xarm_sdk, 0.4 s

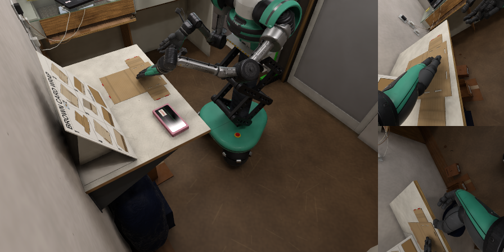R 495 -149 972, 98 20 -10, 0 -46 -89, 36, tips 15 21 124, 24 73 125, 6 72 125, -10 40 66, -21 39 60. L 626 78 942, 0 -1 -100, -35 94 -1, 30, tips 55 -104 74, 27 -144 96, 5 -154 102, -18 -145 98, -40 -123 85. Base. Camera 953 918 1694, -33 -56 -77, -86 51 -1
right.set_servo_cartesian([495.3, -148.7, 972.3, -96.1, -26.5, -75.8])
right.set_gripper_position(323)
right.move_thumb(15.2, 21.2, 124.4)
right.move_index(23.8, 73.0, 125.4)
right.move_middle(6.0, 72.2, 125.3)
right.move_ring(-10.0, 40.1, 66.2)
right.move_little(-21.3, 39.4, 59.9)
left.set_servo_cartesian([625.7, 78.5, 941.9, -179.6, 0.0, -159.4])
left.set_gripper_position(265)
left.move_thumb(55.5, -103.7, 74.3)
left.move_index(26.6, -143.6, 96.5)
left.move_middle(4.7, -153.6, 101.8)
left.move_ring(-17.7, -144.8, 97.7)
left.move_little(-40.0, -122.8, 84.9)
base.move(0.0, 0.0, 0.0)

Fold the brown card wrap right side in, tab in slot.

right.set_servo_cartesian([498.5, -149.1, 970.3, -96.2, -26.5, -75.8])
right.set_gripper_position(325)
right.move_middle(6.0, 72.3, 125.3)
right.move_ring(-10.1, 40.2, 65.4)
right.move_little(-20.5, 39.4, 60.0)
left.set_servo_cartesian([601.3, 80.6, 932.6, -179.5, 0.1, -159.4])
left.move_index(26.6, -143.7, 96.3)
left.move_middle(4.8, -153.6, 101.8)
left.move_ring(-17.7, -144.1, 98.1)
left.move_little(-40.1, -122.9, 84.8)
base.move(0.0, 0.1, 0.0)
